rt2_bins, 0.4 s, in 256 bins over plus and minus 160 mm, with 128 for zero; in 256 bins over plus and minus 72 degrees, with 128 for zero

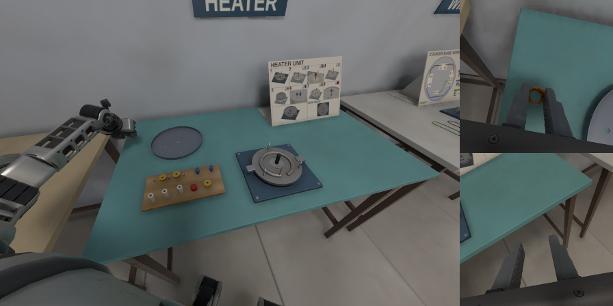R 375 -458 992, 76 11 -64, 15 -99 0, 34. L 521 607 842, 55 28 -79, 45 -89 0, 20. Base. Head 17 44. Camera 119 24 1257, 69 21 -70, 29 -96 0

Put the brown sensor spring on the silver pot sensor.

0 128 128 128 128 128 128 177 129 64 146 128 128 110 228 128 128 128 128 128
